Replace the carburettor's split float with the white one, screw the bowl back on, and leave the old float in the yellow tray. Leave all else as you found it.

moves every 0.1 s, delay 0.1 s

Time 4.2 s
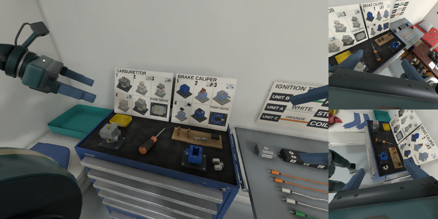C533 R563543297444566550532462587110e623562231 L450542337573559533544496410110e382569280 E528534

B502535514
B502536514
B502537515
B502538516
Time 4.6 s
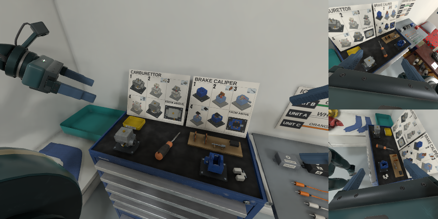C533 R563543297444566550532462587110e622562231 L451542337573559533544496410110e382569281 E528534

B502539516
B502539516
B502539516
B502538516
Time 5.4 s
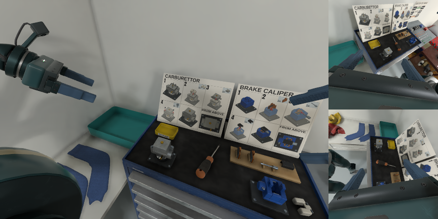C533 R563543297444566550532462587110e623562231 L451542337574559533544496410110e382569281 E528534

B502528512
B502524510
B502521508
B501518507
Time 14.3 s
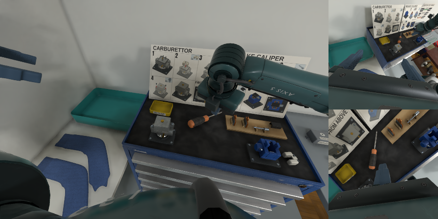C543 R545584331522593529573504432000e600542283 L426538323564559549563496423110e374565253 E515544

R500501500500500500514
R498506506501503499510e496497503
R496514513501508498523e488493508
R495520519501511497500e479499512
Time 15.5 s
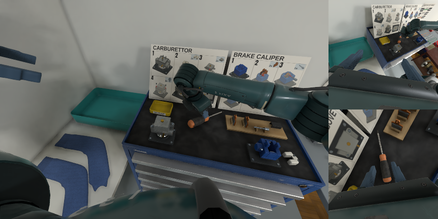C543 R541602348542588521545500411044e578547292 L426538323564559549564496423110e374564253 E515544

hold
hold
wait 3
R505511503
R510521505501499500500
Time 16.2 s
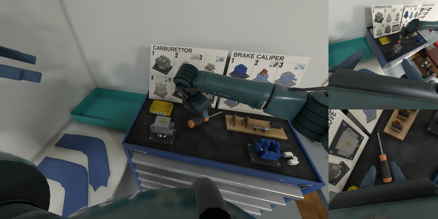C543 R542603349542588521545500411044e578547292 L426538323564559549563496423110e374564253 E515544

R510525504
R506522503
R503520502
R501518501
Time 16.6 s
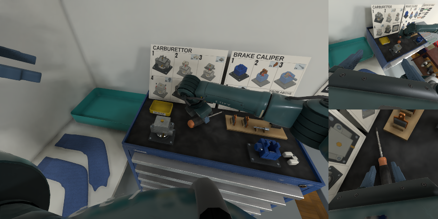C543 R545613350542588522546501411044e579552291 L426538323564559549564496423110e374564253 E515544

R500511501
hold
hold
R500500500500500500460
R500500500500500500460
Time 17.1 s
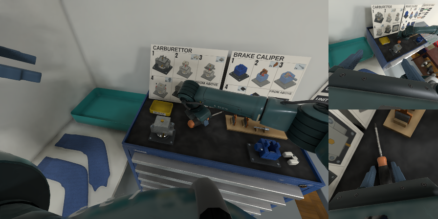C543 R545616350542588522546501411044e579554291 L426538323564559549563496423110e374564253 E515544

R500500500500500500460
R500500500500500500466
hold
hold
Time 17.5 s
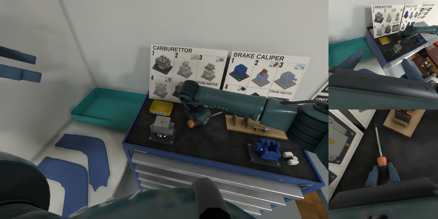C543 R545616350542588522546501411027e579554291 L426538323564559549563496423110e374564253 E515544

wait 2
R500486500
R501471499
R501457499
R500451498499501501500
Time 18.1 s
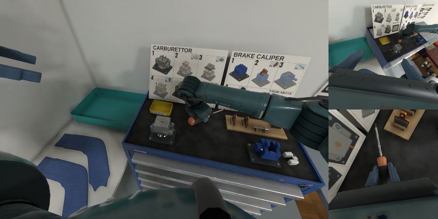C543 R545608350541588522546501411027e581548291 L426538323564559549563496423110e374564253 E515544

R499448493498503504500
R499449486497506508500e512471498
R498454477496510514500e520465493
R497459469494514519500e526464488
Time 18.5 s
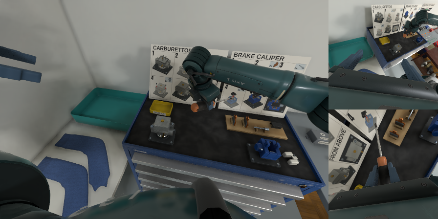C543 R544586346534592517540502408027e586536290 L426538323564559549563496423110e374564253 E515544

R496463464492517523500e530472484
R495466464492518523500
R495473471493514519500
R497481479495510514500
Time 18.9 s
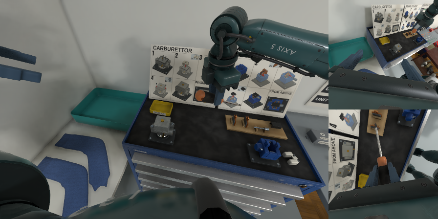C543 R542570331506600504516503401027e598528283 L426538323564559549563496423110e374564253 E515544

R498490489
R499497497499502503500
hold
hold
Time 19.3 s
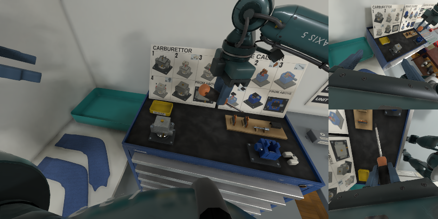C543 R542567327496600500509500400027e601529282 L426538323564559549563496423110e374564253 E515544

hold
hold
L502500501500500499500
L504501503499500498500
L507502504498500497500e501503504
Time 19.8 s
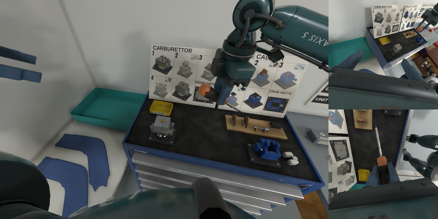C543 R542567328496600500509500400027e601529282 L426538324564559549563495423110e374564253 E515544

L509502505498500496500e502504507
L511502507498500495500e502504507
L513503508497500494500e502504507
L515503508496500493500e503504508
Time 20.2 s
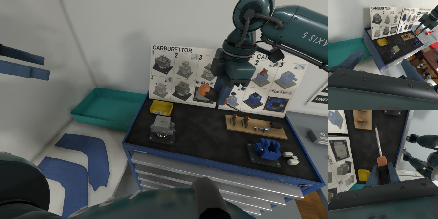C543 R542567328496600500509500400027e601529282 L431539326568556547563488423110e375566256 E515544

L518504508496500492500e504505509
L521504509495501491500e504505510
L523504510494501491500e504504513
L524503510494501491500e504504513
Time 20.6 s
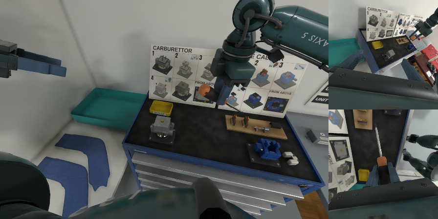C543 R542567328496600500509501400027e601529282 L439541330575551542560475424110e377568261 E515544

L527504509494501491500e505504514
L529504509493501491500e505504514
L530504508492501490500e506504515
L532504507491501490500e506503515
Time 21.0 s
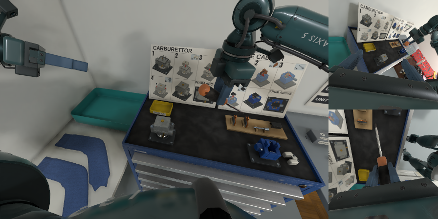C543 R542567328496600500509501400027e601529282 L451543335582545537555459427110e379569267 E515544

L533505506491501491500e506502516
L534505505492502492500e507502517
L535504504492502492500e508502518
L535504502493503493500e508501518
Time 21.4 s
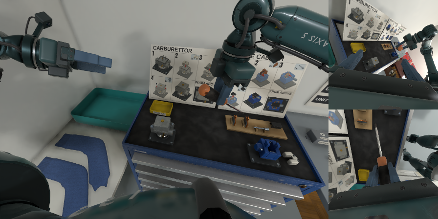C543 R542567328496600500509500400027e601529282 L465545337588538529547443432110e381569274 E515544

L535504500496504495500e510500520
L535503499499505498500e511500522
L535502498503507499500e512499523
L535501496506508501500e513497524
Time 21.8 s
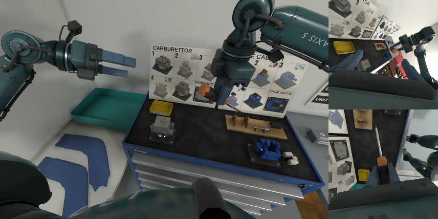C543 R542567328496600500509500400027e601529282 L481547338591534521539438432110e386569284 E515544

L535500494509508502500e514495524
L535499493511509503500e515493525
L534500492512510504500e515490525
L532500491512510505500e515488524
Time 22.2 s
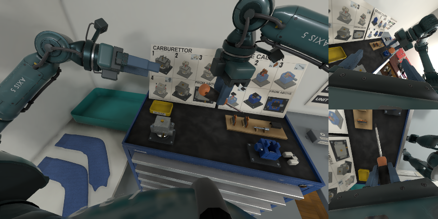C543 R542567328496600500509500400027e601529282 L496547335593535514532449420110e392566295 E515544

L529501490513509506500e513487521
L527502490513508506500e513484520
L524502490512508506500e512483518
L521503491511508506500e511483516
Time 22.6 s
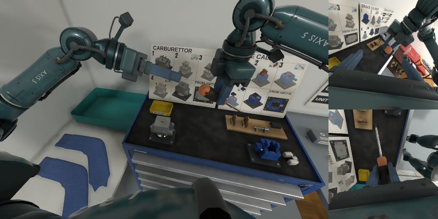C543 R542567328496600500509500400027e601529282 L509548331591541509524467409110e398559303 E515544

L519504492511507506500e510483514
L517505492511506506500e508484512
L514504493510505505500e508483510
L511504495508505505500e508484509
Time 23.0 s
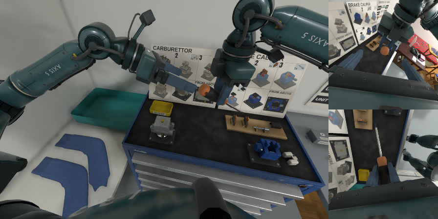C543 R542567328496600500509500400027e601529282 L517550328587548507517484403110e402552309 E515544

L509504496507504505500e505486507
L507504497506503504500e504488505
L505504497506503503500e505490504
L504503498505503503500e502492503
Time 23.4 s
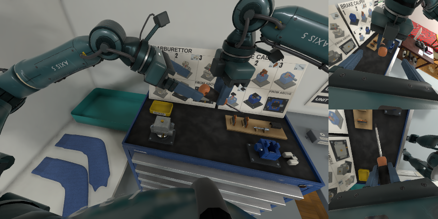C543 R542567328496600500509500400027e601529282 L521552326585553507512495401110e405547311 E515544

L503502499503502502500e501494502
hold
hold
hold
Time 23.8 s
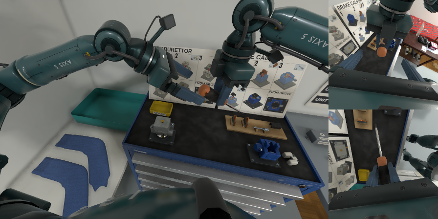C543 R542568328496600500509500400027e601529282 L522552326584554508509500400110e405545312 E515544

L500500500500500501460
L500500500500500501460
L500500500500500500460
L500500500500500500460
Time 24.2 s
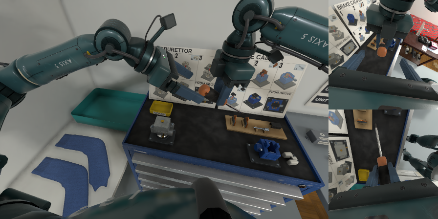C543 R542567328496600500509500400027e601529282 L522552326583555508509500400091e406545312 E515544

L500500500500500500461
hold
hold
hold
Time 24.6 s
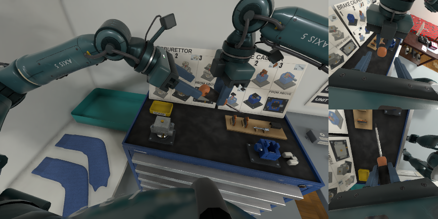C543 R542567328496600500509500400027e601529282 L522552326583555508509500400055e406545312 E515544

hold
hold
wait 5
L511507503501500500500
L522514505501500501500
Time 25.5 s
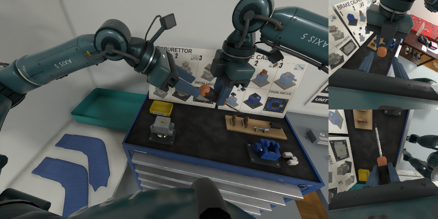C543 R542567328496600500509501400027e601529282 L524553326583555508509500400052e407546313 E515544

L527517505
L526517504
L522515502
L518512501
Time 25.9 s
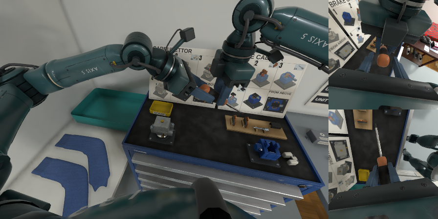C543 R542567328496600500509500400027e601529282 L535561328582556508509500400052e417549318 E515544

L511507501
hold
hold
L499500500500500500460
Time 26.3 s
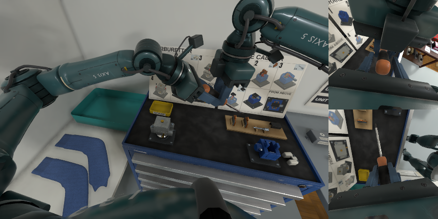C543 R542567328496600500509500400027e601529282 L537563328583556508509500400052e420550318 E515544

L500500500500500500460
L500500500500500500460
L500500500500500500460
hold
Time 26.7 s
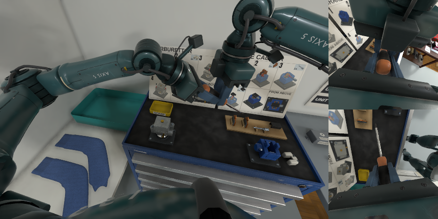C543 R542567327496600500510500400027e601529282 L537563329583556508509500400032e419550318 E515544

hold
hold
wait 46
R500500501500500500523
hold
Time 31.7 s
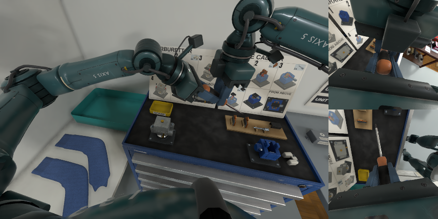C543 R542568327496600500510500401027e601529282 L537563329582556508510500400032e420550318 E515544

hold
hold
hold
hold
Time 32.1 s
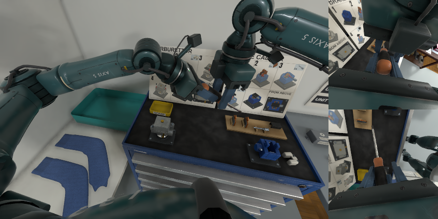C543 R542568327496600500511501401048e601529281 L537563330582556510512500401032e419550318 E515544

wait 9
R514493505
R529486506e513485488
R547478509e520481481
R559473512501504499500e523482477 L493505494500502503500
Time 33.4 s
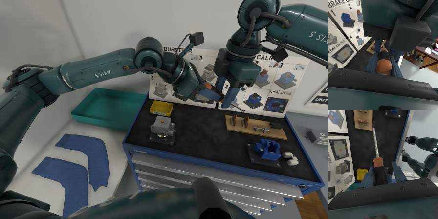C543 R549564328497600500512501401050e606524277 L539563329583556508510500400029e420550318 E515544

R539482504505492500500e520485478 L495496500508506504500
R525490502510482499500e520492478 L493495502515511508500
R509498500514475499500 L490493502520517512500
R496504499516472499500 L488492502523521516500
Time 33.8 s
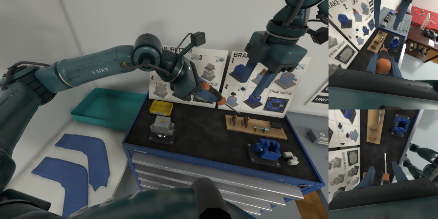C543 R564557330496599510528511405050e614521268 L535561329578562507497515401029e420545319 E515544

R490507499517470499500 L486491502525524518500
R489506499517470499500 L484490503525528519500
R490506498517470499500e514519486 L483491504524532520500
R489506497517470499500e514518484 L483492503524535521500
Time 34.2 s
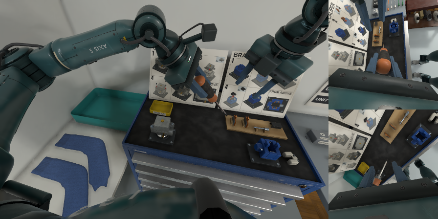C543 R560560329488594531566531432050e621528262 L529557330562578505453542422029e424535321 E515544

R489506497517471499500 L483494503522537520500
R488506497517470499500 L482494503519539520500
R488506496516470499500 L482495503517541520500
R488506496516470499500 L482496503514541519500
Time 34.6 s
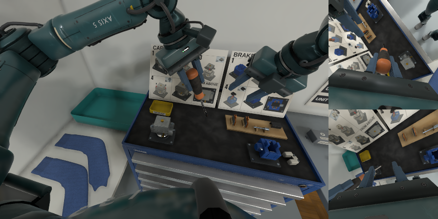C543 R555562328472585545588541477050e626534255 L521554331538592503411538476029e431527322 E515544

R488505496517470499500 L483498503510540519500e514484500
R488505495517470499500 L483498503507539518500
R488506494517470499500 L484499502505537516500
R487507494517470499505 L487500502503534514500e508486498
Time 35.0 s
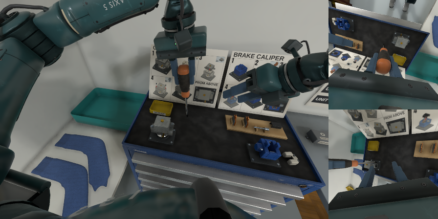C543 R550564326452573548588539527050e629541248 L514553331514599500408513536029e436522322 E515544

R483510495517470499500 L490500502502529510500e504477495
R480514497517470499500 L493499501500524507500e502481495
R473521499517469499500 L496500501500514504500
R467528501517470499508 L499500501
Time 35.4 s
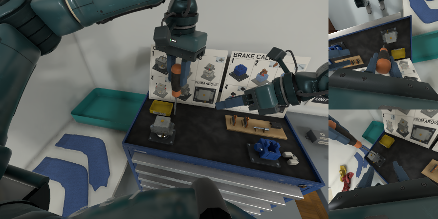C543 R542570324433563540566525571055e628549249 L510553332501600500428501570029e438515321 E515544

R463534504516472499500
R462535505515474499503
R467530504512479499500
R477522503509485499500
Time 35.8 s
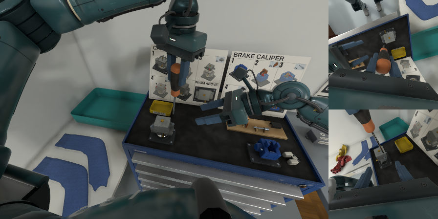C543 R526584326421557523532506595066e619561259 L510553332500600500429500571029e438515320 E515544

R488512501505492500500
hold
hold
hold
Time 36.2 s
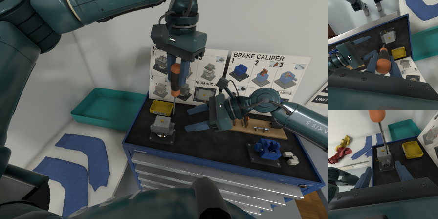C543 R521589326419556518522500598066e617563261 L510553332500600500429500571029e438515320 E515544

hold
hold
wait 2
L500512501498500499500
L499524502497501499500
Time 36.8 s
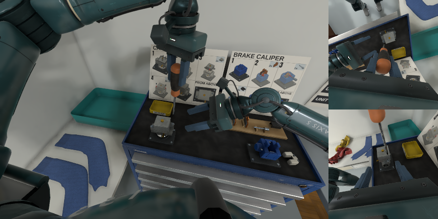C543 R522588326419556518522500597066e617563261 L510555332501600499429501571029e437516321 E515544

R500500501 L499523502
L500515500
L500511499
L500510500500496500500
